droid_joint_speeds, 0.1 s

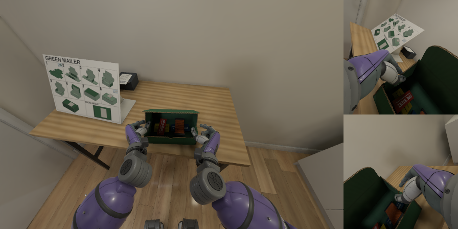R joints 23 31 -52 134 -52 -83 147, 425 -109 911, 85 38 -37, 41 -91 0, 14, tips 15 26 124, 15 67 125, 6 43 74, -10 40 66. L joints 16 20 -35 130 -49 -65 134, 460 112 902, 83 -41 -38, -44 -90 0, 0, tips 16 -38 124, 16 -53 126, 6 -45 63, -10 -43 55. Torso joints 431. Base. Head 0 50. Camera 163 0 1309, 64 0 -76, 0 -100 0

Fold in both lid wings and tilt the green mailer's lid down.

[-0.10, 0.08, 0.01, 0.13, -0.05, -0.02, 0.00, 0.86, 0.000, 0.000, 0.000, 0.000, 0.000, 0.000, 0.000, 0.000, 0.000, 0.000, 0.000, 0.000, -0.01, 0.00, 0.00, 0.00, 0.00, 0.00, 0.01, 1.00, 0.000, 0.000, 0.000, 0.000, 0.000, 0.000, 0.000, 0.000, 0.000, 0.000, 0.000, 0.000, 0.001, 0.000, 0.000, 0.00, 0.00, 0.00]
